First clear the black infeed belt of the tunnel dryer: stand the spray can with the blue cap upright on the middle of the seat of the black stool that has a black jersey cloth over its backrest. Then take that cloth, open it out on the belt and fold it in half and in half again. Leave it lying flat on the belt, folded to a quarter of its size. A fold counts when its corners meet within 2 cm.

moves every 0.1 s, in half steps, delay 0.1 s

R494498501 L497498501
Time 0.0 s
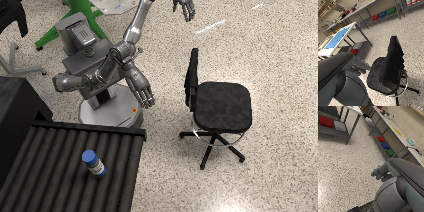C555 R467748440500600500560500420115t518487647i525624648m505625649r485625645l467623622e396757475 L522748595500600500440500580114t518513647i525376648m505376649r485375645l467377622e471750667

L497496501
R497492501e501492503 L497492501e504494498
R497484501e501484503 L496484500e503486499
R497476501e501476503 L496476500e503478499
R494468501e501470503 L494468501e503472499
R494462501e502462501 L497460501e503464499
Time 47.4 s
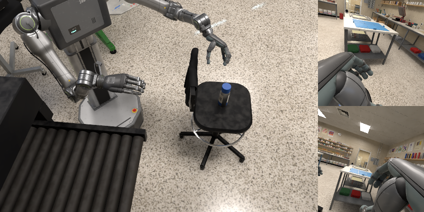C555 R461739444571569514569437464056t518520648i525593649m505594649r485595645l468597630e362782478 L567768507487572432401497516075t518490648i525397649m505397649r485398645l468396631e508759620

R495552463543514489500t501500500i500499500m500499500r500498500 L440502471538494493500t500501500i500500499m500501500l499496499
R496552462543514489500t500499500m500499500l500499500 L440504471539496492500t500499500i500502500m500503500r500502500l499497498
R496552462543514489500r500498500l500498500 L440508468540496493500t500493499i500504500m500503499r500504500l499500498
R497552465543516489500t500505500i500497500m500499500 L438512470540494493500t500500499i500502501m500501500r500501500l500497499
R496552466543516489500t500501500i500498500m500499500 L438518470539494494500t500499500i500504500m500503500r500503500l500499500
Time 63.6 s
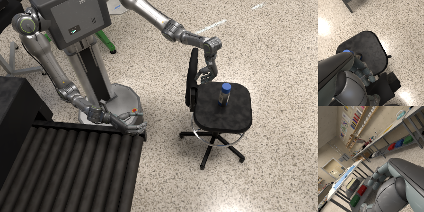C555 R462775420593518534534500406045t518525648i525587649m505587649r485588645l467590630e346793486 L544789493436577498423436502033t517469648i525419649m504419649r485418644l467417630e506751561

L497498501500500500500
hold
hold
hold
hold
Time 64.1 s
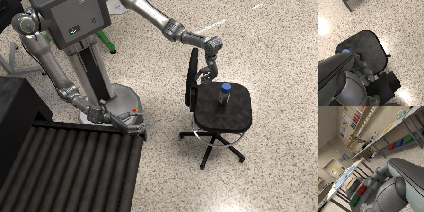C555 R462775420593518534534500406045t518525648i525587649m505587649r485588645l467590630e346793486 L544789493436576498424436502034t517470648i525418649m504418649r485418644l467416630e506750561

hold
L494496501
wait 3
L492504497r500501500
L487510494t500499500i500501500m500501500l500501500
L479520491t501498500
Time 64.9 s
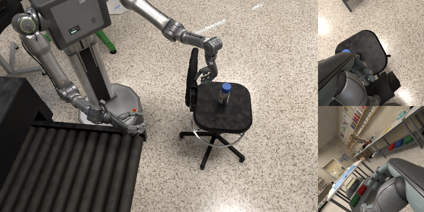C555 R462775420593518534534500406045t518525648i525587649m505587649r485588645l467590630e346793486 L544789493436577498423436502034t517470648i525418649m504418649r485418644l467416630e506750561

L476524489t501493499i500503499m500502499r500503500l500502500
L475524491t500499500i500502500m500503500
L480518494t500499500i500501500m500501500l500502500
L485512497t500493499i500503500m500502500r500501500
L488508500t500500501i500501500m500501500
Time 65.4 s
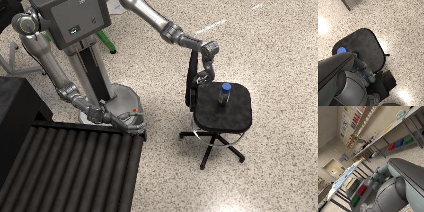C555 R462775420593518534534500406045t518525648i525587649m505587649r485588645l467590630e346793486 L540794491436576498424436502028t518467647i525421649m504421649r485421644l467418630e503754560

Lt500499500r500503500l500503500
Lt501494499i500503500m500503500r500505500l500505500
Lt501490497i500505499m500504499r500505500l501505500
Lt501493498
Lt500498500i500502500r500503500l500503500
